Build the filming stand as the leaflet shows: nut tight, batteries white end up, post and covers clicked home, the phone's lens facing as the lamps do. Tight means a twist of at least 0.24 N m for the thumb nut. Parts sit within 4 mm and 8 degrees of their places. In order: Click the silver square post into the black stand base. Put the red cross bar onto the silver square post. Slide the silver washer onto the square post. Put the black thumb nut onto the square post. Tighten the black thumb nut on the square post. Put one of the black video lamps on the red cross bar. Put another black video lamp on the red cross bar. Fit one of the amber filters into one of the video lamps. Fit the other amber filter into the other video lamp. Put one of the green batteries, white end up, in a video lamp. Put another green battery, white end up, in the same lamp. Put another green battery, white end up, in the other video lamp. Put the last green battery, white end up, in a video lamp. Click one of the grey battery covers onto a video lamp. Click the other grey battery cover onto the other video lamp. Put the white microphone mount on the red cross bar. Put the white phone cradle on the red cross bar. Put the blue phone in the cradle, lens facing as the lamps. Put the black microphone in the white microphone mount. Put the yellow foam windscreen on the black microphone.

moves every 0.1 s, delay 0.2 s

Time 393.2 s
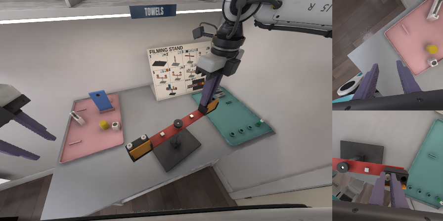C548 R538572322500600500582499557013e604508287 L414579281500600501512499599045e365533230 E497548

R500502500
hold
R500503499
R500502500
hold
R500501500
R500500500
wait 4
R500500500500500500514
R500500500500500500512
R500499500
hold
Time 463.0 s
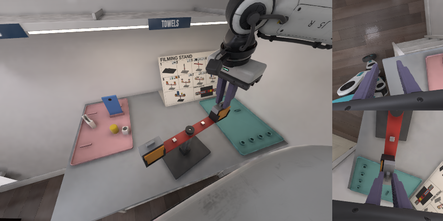C545 R555568325523596515447499585020e611513301 L401580244500600501474499597045e375535178 E475545

R489483498499498501500
R484494500498495502500
R475500505498492502500
R466502509498491503500
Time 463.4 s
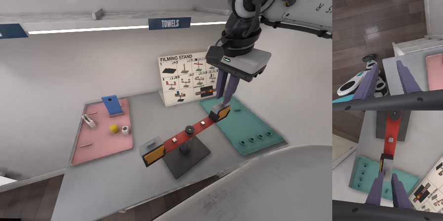C545 R552562325522596515446499584020e609510302 L401580244500600501474499597045e375535178 E475545

R460505511497490503500e473487514
R458507512497489503500
R459509511498488503500
R460511509498488503507
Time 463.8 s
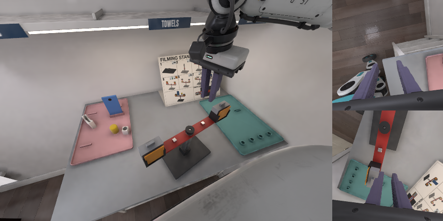C545 R538563328517598514435500576020e600505307 L401580244499600501474499597045e375535178 E475545

R461514505498487503500
R462517503498486503500
R462520503497486503500e473503511
R461521503497486503518
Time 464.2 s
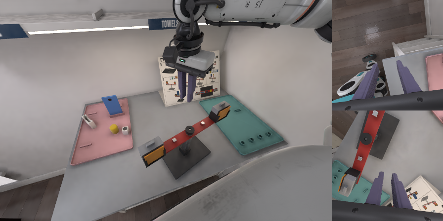C545 R520568332511599512422501563020e586504314 L401581244499600501474499597045e375535177 E475545

R460522502498485503500
R460524500498485503500
R460524499497486502500
R460523500497486502500
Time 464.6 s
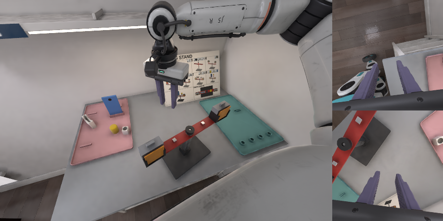C545 R503577333505599510410501544039e573506319 L401580244499600501474499597045e375535178 E475545

R459522500498486502500
R458520499498486502500e463511503
R458518499498486501500
R459516499498487501500
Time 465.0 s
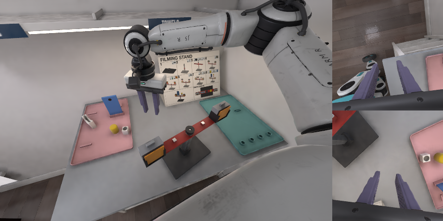C545 R485587333502600506403500524039e557513323 L401580244499600501474499597045e375535177 E475545

R461515499498488501500
R464515499499488501500
R469516500499488501500
R474517501499490501500
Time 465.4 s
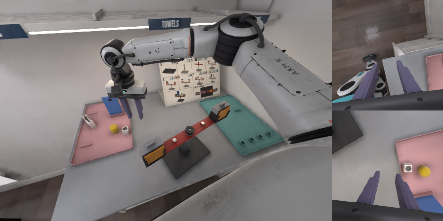C545 R467595332500600502400500504039e540519322 L401581244499600501474499597045e375535177 E475545

R479519500499493501500
R483520499500495501500
R487522500
R490523500
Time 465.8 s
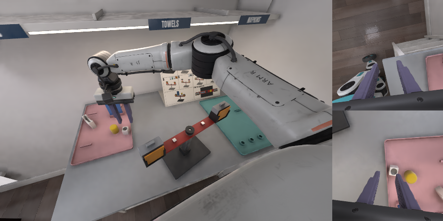C545 R455603332500600499401500489039e528526319 L401581244499600501474499597045e375535177 E475545

R495515501500500500500
R498504501
hold
hold
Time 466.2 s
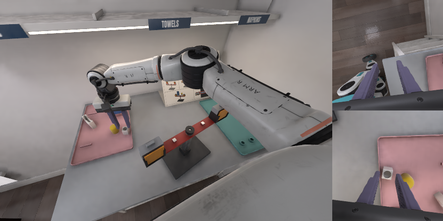C545 R450611332499600499401499486039e522532318 L401581244499600501474499597045e375535177 E475545

hold
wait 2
R500504499
R500509499
R500512500
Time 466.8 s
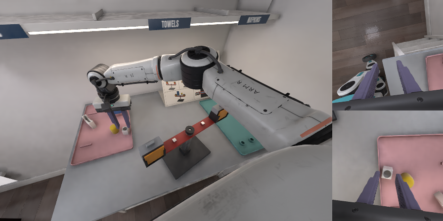C545 R450611332499600499401499486039e522531318 L401581244500600501474499597045e375535177 E475545

R500512501
R501512500
R501512500
R500511500
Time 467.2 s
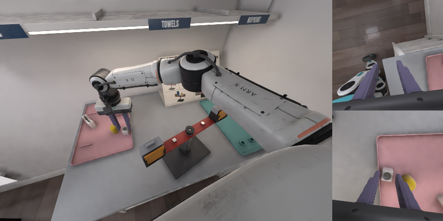C545 R450616332499600499401499487039e522534318 L401581244500600501474499597045e375535177 E475545

R500509500501501500500
R500505500
R500501500500500500500
hold
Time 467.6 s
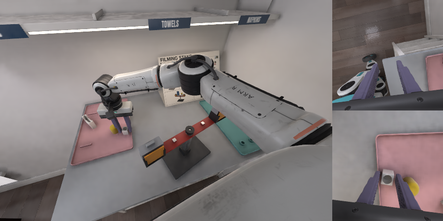C545 R450621332499600500401499487039e522536317 L401581244500600501474499597045e375535177 E475545

hold
R500500500500500500461
hold
hold
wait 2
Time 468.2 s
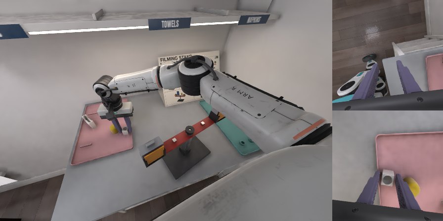C545 R450621332500600500401499487039e522537317 L401581244500600501474499597045e375535177 E475545

hold
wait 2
R500490500
R501479500
R503476499
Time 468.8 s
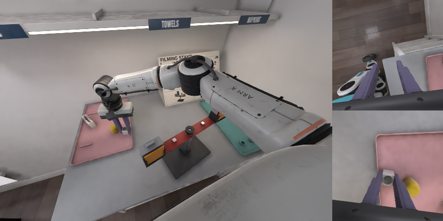C545 R451621332500600500401500487028e522537317 L401581244500600501474499597045e375535177 E475545

R505479499500499500500
R508481500500498500500
R512482500499497500500
R518483499499496500500e518485506
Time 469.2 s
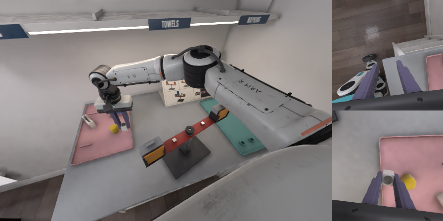C545 R452611332499600500401499486028e524531319 L401581244500600501474499597045e375535177 E475545

R523483498500495500500
R528483498500495499500
R532483498499496499500
R535484497499496500500
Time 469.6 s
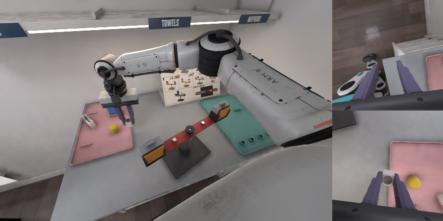C545 R461602331499600500402499480028e533524321 L401580244500600501474499597045e375534178 E475545

R537485496499495500500
R539486497500495499500
R540485497500495499500
R538484496499495499500
